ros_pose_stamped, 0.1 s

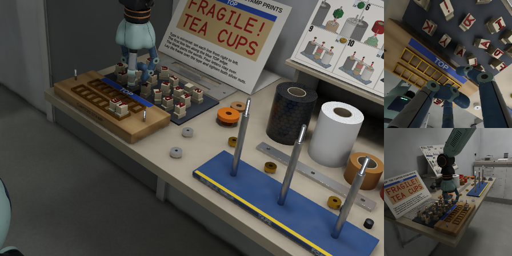R 424 8 79, 0 2 -100, 19 -98 -2, 39, tips 0 28 102, 23 13 147, -23 13 147. Base. Camera -232 -695 589, 66 50 -56, 66 -74 11
pose: {position: {x: 0.4245, y: 0.0081, z: 0.0793}, orientation: {x: -0.995, y: -0.095, z: 0.000, w: 0.009}}
gripper: {position: 0.0386}
thumb: {thumb_x: 0.0000, thumb_y: 0.0283, thumb_z: 0.1024}
index: {index_x: 0.0229, index_y: 0.0134, index_z: 0.1469}
middle: {middle_x: -0.0234, middle_y: 0.0135, middle_z: 0.1466}
base: {forward: 0.0000, left: 0.0000, turn_left: 0.000}

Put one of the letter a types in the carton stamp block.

pose: {position: {x: 0.4587, y: 0.0201, z: 0.0673}, orientation: {x: -0.991, y: -0.130, z: -0.003, w: 0.007}}
gripper: {position: 0.0385}
thumb: {thumb_x: 0.0000, thumb_y: 0.0284, thumb_z: 0.1023}
index: {index_x: 0.0236, index_y: 0.0131, index_z: 0.1469}
middle: {middle_x: -0.0234, middle_y: 0.0133, middle_z: 0.1467}
